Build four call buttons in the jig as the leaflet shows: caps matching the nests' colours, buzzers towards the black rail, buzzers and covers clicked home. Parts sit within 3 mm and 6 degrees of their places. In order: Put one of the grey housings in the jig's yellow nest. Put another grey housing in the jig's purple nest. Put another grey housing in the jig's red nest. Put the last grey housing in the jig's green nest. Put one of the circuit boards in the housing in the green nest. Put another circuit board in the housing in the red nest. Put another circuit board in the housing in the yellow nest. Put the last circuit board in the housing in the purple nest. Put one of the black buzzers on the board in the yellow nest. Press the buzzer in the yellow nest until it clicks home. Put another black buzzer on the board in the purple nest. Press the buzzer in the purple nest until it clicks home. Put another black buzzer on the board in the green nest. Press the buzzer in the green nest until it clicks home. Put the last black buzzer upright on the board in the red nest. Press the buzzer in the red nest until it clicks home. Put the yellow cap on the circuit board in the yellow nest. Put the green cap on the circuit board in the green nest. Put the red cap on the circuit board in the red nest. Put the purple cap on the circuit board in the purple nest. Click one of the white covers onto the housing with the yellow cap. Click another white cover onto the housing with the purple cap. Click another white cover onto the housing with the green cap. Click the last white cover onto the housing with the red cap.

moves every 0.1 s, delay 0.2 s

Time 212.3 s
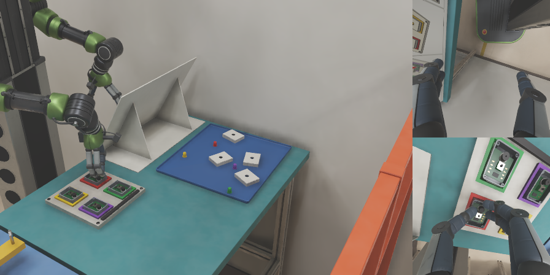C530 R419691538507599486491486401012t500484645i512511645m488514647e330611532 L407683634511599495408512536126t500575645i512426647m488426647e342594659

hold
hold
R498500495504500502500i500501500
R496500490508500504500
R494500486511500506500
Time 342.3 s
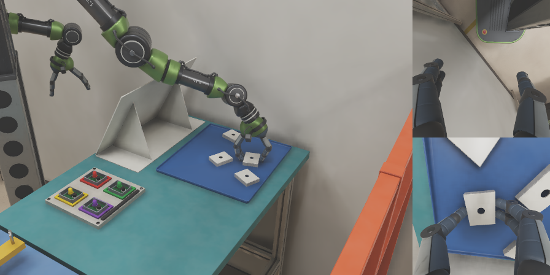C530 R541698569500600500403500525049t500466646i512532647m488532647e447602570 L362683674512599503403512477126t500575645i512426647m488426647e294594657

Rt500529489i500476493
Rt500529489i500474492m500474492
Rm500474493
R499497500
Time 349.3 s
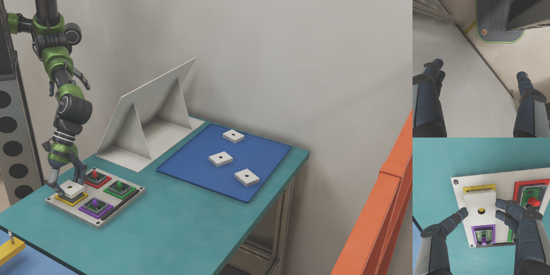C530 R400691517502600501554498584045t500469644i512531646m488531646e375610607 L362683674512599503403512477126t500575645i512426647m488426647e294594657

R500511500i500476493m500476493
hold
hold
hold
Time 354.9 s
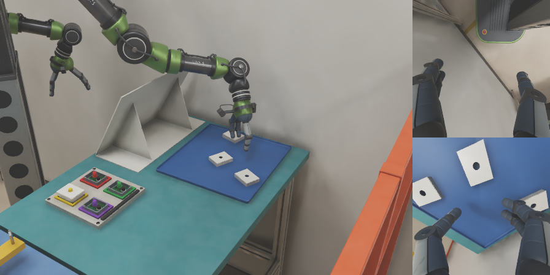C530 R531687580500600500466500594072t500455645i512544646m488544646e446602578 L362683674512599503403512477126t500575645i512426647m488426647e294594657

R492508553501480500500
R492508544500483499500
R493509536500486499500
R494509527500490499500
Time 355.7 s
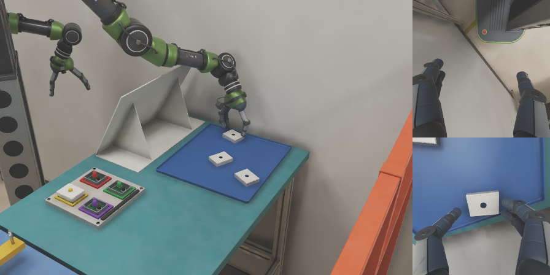C530 R528693608500600500433500575072t500455645i512544646m488544646e444601590 L362683674512599503403512477126t500575645i512426647m488426647e294594657

hold
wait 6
R498499499
hold
hold
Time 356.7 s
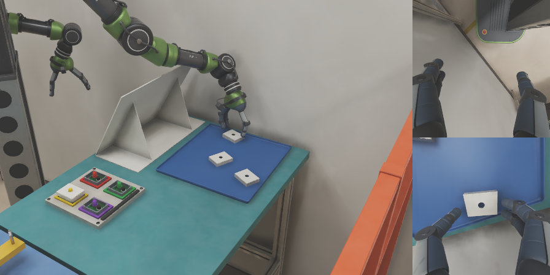C530 R528693609500600500433500574072t500455645i512544646m488544646e445600591 L362683674512599503403512477126t500575645i512426647m488426647e294594657

hold
R499506500
R498513500
R498515500
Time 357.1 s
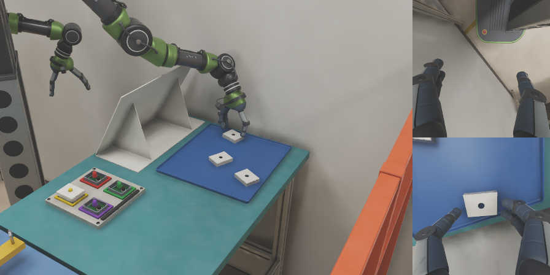C530 R528693609500600500433500574072t500455645i512544646m488544646e444601591 L362683674512599503403512477126t500575645i512426647m488426647e294594657

R498512499
R499506499
hold
hold
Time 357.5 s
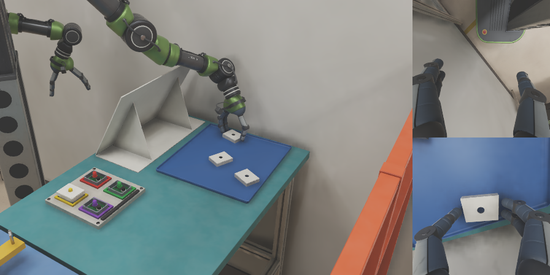C530 R527698609500600500433500574072t500455645i512544646m488544646e447598592 L362683674512599503403512477126t500575645i512426647m488426647e294594657

hold
Rt500504500i500495501m500495501
Rt500505500
Rt500505500i500495500m500495500
Rt500505500i500495500m500495500
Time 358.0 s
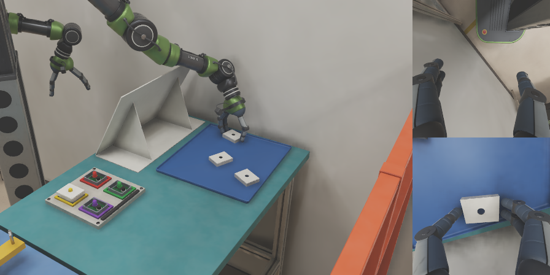C530 R527698609500600500433500574069t500456646i512542647m488542646e448598592 L362683674512599503403512477126t500575645i512426647m488426647e294594657

Rt500505500
Rt500517497i500487498m500487498
Rt500529493i500479496m500479496
Rt500532490i500475494m500475494
Rt500531491i500474494m500474494
Rt500528493i500476495m500476495
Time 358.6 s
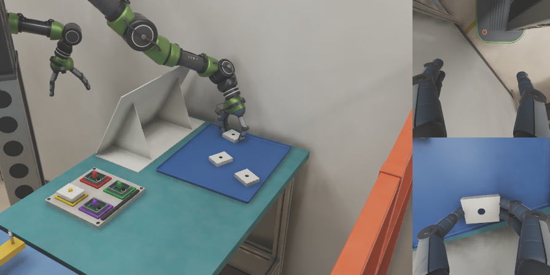C530 R527698609500600500433500574059t500462645i512538647m488538646e448598592 L362683674512599503403512477126t500575645i512426647m488426647e294594657

Rt500525494i500477496m500477496
R499498500t500523495i500479496m500479496
R499494500t500522495i500480496m500480496
R499486500
R498475500t500521496i500481497m500481497
R494458502
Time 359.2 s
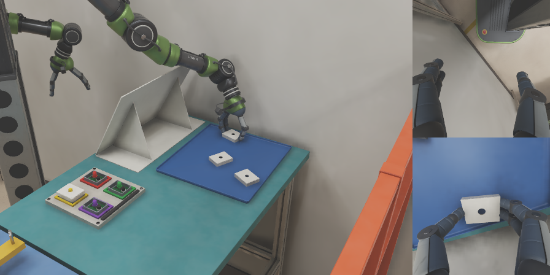C530 R527698609500600500433500574059t500462645i512538647m488538646e448598592 L362683674512599503403512477126t500575645i512426647m488426647e294594657

R486444503
R472436498
R458437490
R446447475
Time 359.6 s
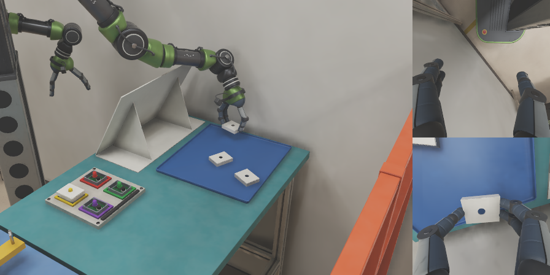C530 R526687610500600500433500574059t500462645i512538647m488538646e439605589 L362683674512599503403512477126t500575645i512426647m488426647e294594657

R440459461
R438473448
R439481441
R441488437
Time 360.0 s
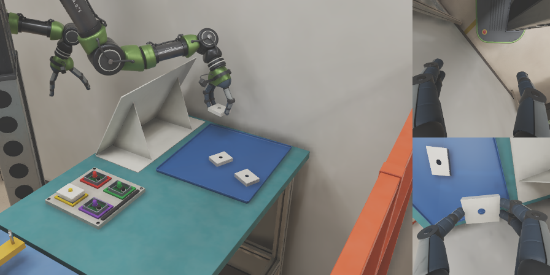C530 R511668604501600501433500574059t500462645i512538647m488538646e420615581 L362683674512599503403512477126t500575645i512426647m488426647e294594657

R442492434
R443496433
R444498433
R445499433499501500500
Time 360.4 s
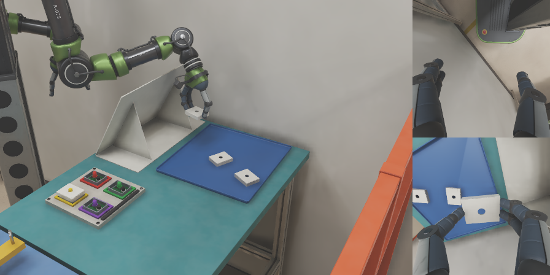C530 R491663584500600501433500574059t500462645i512538647m488538646e398620570 L362683674512599503403512477126t500575645i512426647m488426647e294594657

R446501435499504500500
R450502439499514500500
R455503445499526500500
R463504453499538501500
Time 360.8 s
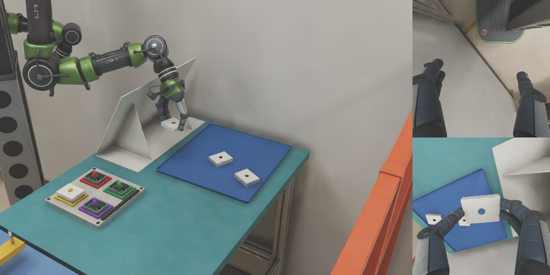C530 R471663560500600501435499576059t500462645i512538647m488538646e372618567 L362683674512599503403512477126t500575645i512426647m488426647e294594657

R469505460499546501500
R474505466499551501500
R477505470499553501500
R479504473499555501500
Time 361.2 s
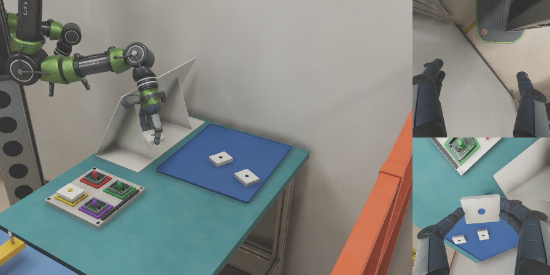C530 R459664546500600501464499593059t500462645i512538647m488538646e367616571 L362683674512599503403512477126t500575645i512426647m488426647e294594657

R481504475499556500500
R482504476498556498500
R482504477498556495500
R481505478497555490500
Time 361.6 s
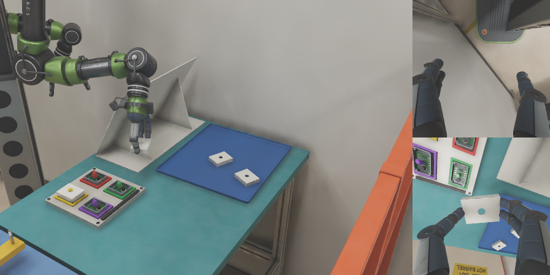C530 R451665537501600501524499597059t500462645i512538647m488538646e371617573 L362683674512599503403512477126t500575645i512426647m488426647e294594657

R481505479496554484500
R481505481496553481500
R482505483497553479500
R484505485499553479500
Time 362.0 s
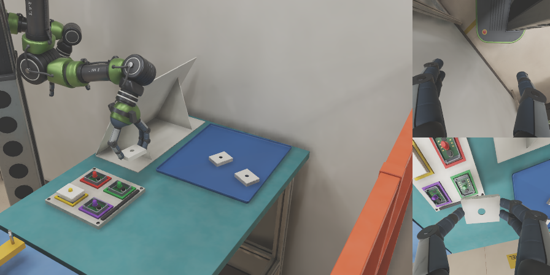C530 R445667529511599496576495564059t500462645i512538647m488538646e373618576 L362683674512599503403512477126t500575645i512426647m488426647e294594657

R486505486501554480500
R488504487504554481500
R488504488506555482500
R489504489508555483500
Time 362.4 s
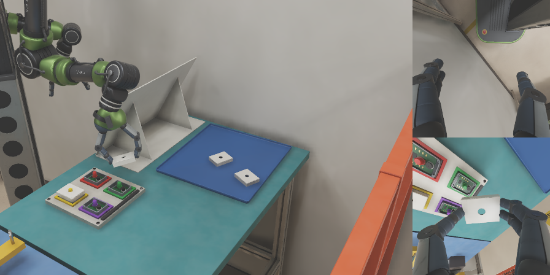C530 R439669523528594480596471502059t500462645i512538647m488538646e370616584 L362683674512599503403512477126t500575645i512426647m488426647e294594657

R490504490509555485500
R490505490511555486500
R491505490513556487500
R491505490515556489500
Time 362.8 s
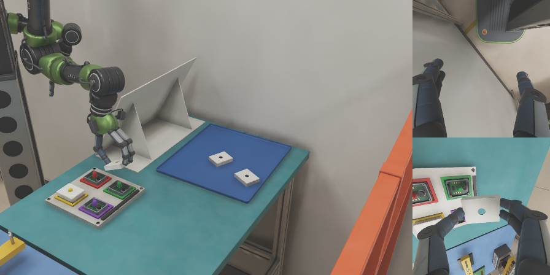C530 R436670520531590470576458451059t500462645i512538647m488538646e372615588 L362683674512599503403512477126t500575645i512426647m488426647e294594657

R492504489516556490500
R492504489518555493500
R492505488520555495500
R491505488522554498500
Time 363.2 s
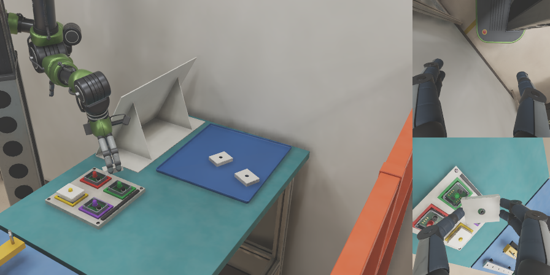C530 R433671516522592467524462411059t500462645i512538647m488538646e377616590 L362683674512599503403512477126t500575645i512426647m488426647e294594657

R491506487523553500500
R490507487524552503500
R490508486523552504500
R490508487517554503500
